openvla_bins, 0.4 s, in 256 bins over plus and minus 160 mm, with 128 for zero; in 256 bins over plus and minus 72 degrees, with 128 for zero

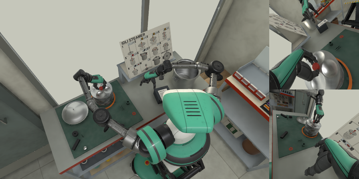R 94 -24 1247, -7 73 68, -96 -23 16, 60, tips 16 -4 125, 15 98 126, 6 43 74, -10 40 66, -22 39 60. L -252 -13 1286, 1 54 84, -91 36 -22, 21, tips 15 -28 124, 24 -65 125, 6 -64 125, -10 -42 56, -22 -42 51. Base. Camera 1252, 0 -54 -84

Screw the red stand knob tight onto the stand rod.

128 128 128 128 128 128 158 128 128 128 128 128 128 128 128 128 128 128 128 128 128 128 127 127 127 128 113 104 68 128 143 132 129 118 131 128 120 130 128 128 128 128 128 128 128 128 128
